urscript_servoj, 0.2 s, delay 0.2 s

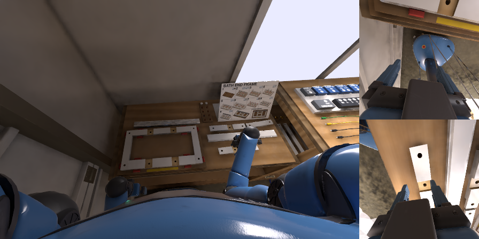R joints 30 -1 104 0 -102 -123, 380 -391 878, 0 0 -100, 100 4 0, 57. L joints 3 -44 141 0 -97 -3, 174 220 924, 0 0 -100, 0 -100 0, 94. Torso joints 768. Base. Head -4 56. Camera 101 -5 1682, 56 -4 -83, -7 -100 0
servoj([0.5275, -0.0221, 1.8115, -0.0015, -1.7866, -2.1420]) # right
rq_move(100) # right
servoj([0.0466, -0.7698, 2.4632, 0.0015, -1.6918, -0.0438]) # left
rq_move(0) # left
set_torso([0.768])
set_base([0.000, 0.000, 0.0000])
set_head([-0.0730, 0.9779])

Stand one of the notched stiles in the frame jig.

servoj([0.4752, -0.0256, 1.8077, -0.0016, -1.7794, -2.0898]) # right
set_base([0.000, 0.000, -0.0003])
